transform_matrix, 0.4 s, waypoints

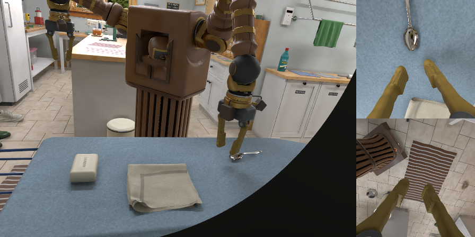R 421 -200 1066, 0 0 -100, 70 -71 0, 25. L 384 465 937, 0 0 -100, 29 96 0, 30. Camera 973 629 1235, -81 -45 -37, -53 84 12
right matrix: 0.714 0.700 0.000 0.421 0.700 -0.714 0.001 -0.200 0.000 -0.001 -1.000 1.066; gripper: 0.025
left matrix: -0.958 0.287 -0.005 0.384 0.287 0.958 0.000 0.465 0.005 -0.001 -1.000 0.937; gripper: 0.030

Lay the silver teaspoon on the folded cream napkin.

right matrix: 0.714 0.700 0.000 0.421 0.700 -0.714 0.000 -0.200 0.000 0.000 -1.000 1.066
left matrix: -0.897 0.442 0.001 0.297 0.442 0.897 -0.006 0.502 -0.004 -0.005 -1.000 0.935
